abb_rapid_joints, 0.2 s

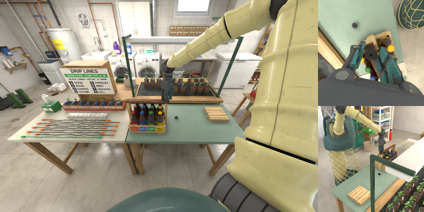R joints 152 34 10 109 -44 -53 0, 685 -374 1075, 0 0 -100, -38 93 0, 40. Torso joints 655. Base. Camera 127 -39 1515, 70 -34 -62, -44 -90 0
MoveAbsJ [152.3,33.6,9.6,108.9,-44.3,-53.3,0.4], vmax, fine, tool0;
g_MoveTo 39.9;
Set_torso [654.7];
Set_base [0.0,0.0,0.0];

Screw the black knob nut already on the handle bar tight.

MoveAbsJ [150.8,39.1,14.9,108.8,-50.8,-57.8,-23.8], vmax, fine, tool0;
Set_torso [653.7];
Set_base [0.0,0.1,0.0];
